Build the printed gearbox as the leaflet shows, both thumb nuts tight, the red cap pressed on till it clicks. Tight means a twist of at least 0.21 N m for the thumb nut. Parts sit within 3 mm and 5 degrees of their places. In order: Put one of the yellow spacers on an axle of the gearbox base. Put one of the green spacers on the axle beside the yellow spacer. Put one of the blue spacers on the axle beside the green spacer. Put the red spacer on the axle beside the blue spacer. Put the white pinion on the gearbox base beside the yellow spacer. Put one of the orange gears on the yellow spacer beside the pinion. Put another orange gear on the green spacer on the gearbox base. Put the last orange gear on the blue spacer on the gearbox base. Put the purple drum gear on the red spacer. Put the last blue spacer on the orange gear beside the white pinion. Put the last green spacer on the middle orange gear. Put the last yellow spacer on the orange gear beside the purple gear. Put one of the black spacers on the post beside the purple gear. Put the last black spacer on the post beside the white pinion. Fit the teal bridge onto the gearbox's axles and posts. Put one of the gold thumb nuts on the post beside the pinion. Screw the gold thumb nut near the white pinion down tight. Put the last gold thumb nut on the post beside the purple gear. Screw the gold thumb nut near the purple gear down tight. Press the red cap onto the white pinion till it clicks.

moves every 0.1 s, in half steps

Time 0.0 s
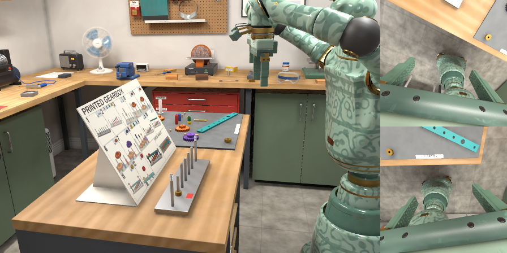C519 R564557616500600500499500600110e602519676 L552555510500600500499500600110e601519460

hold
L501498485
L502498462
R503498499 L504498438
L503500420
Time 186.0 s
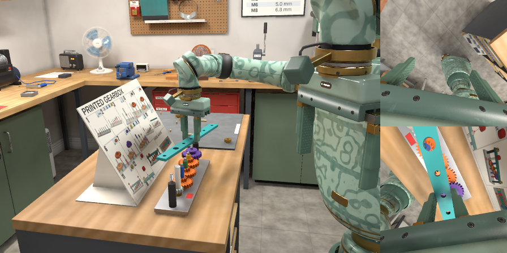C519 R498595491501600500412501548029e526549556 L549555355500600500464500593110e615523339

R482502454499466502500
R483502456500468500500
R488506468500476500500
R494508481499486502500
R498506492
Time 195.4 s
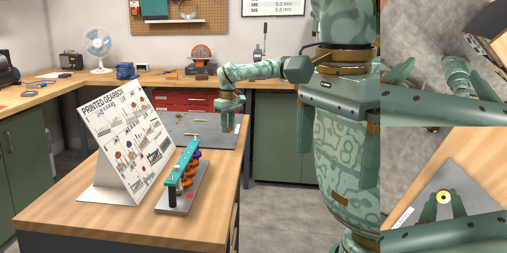C519 R532610560499600500426500432026e594557598 L549555356500600500464500593110e615523339

R482418454500482500500e446484498
R474432431500474500500e419486490
R466452413501468498500
R461474401499464497500
R461488397498462499500
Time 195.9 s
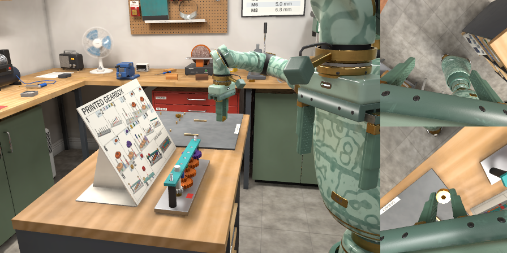C519 R524595541500600501446501416026e571554594 L549555356500600500464500593110e615523339

R463498398497462501500
R464500398499462502500e395498445
R462498399499462502500e402492437
R460496398499462502500
R457496399499462502500
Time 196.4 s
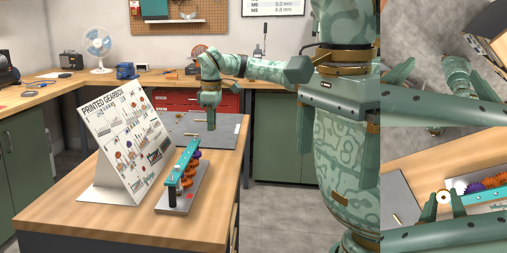C519 R514594514500600500479500402026e543553578 L549555356500600500464500593110e615523339

R456498401499462502500
R458500402497462501500
R461500401497464501500
R463498400499464502500
R462496399499462502500
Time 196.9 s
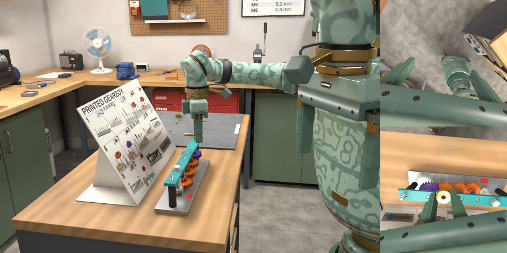C519 R503594487501600500513500401026e525554554 L549555356500600500464500593110e615523339

R462498399499462502500
R462500399499462502500
R461500401498462504500
R460500403498462504500
R460502407499464502500
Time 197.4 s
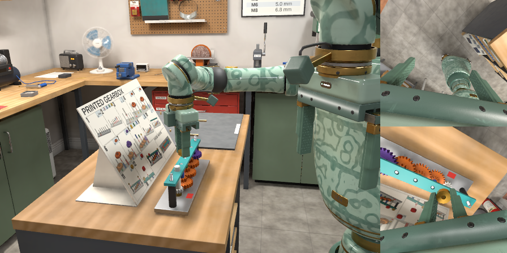C519 R493594462501600500544500410026e517556525 L549555355500600500464500593110e615523339

R463504414499466502500
R474508436498476504500
R484514462498486504500
R493510485
hold
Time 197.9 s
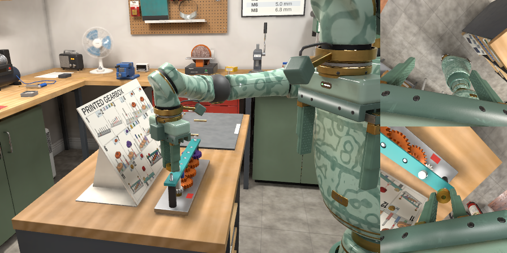C519 R486596445500600499563499423026e518559507 L549555355500600500464500593110e615523339

hold
hold
R499502497
R498506495503500499500
R500506496
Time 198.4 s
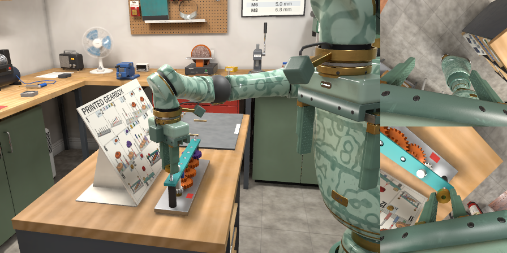C519 R485597444500600500563500423026e518559506 L549555355500600500464500593110e615523339

R503508499
R503510499
R500510500
R500510500
R500512500
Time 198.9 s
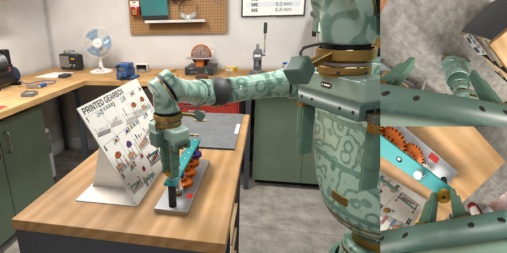C519 R486600444500600501563500423025e518561506 L549555355500600500464500593110e615523339

R499512502
R499512502
hold
R497506501
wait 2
R497506501499544502500
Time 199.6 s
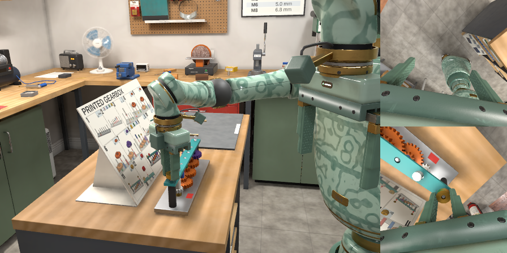C519 R486601444501600500563500423025e518562506 L549555356500600500464500593110e615523339

R498506499499586502500
R497506501500602500500
R497506501500606500500
R497506501500606500500
R498506499500604500500
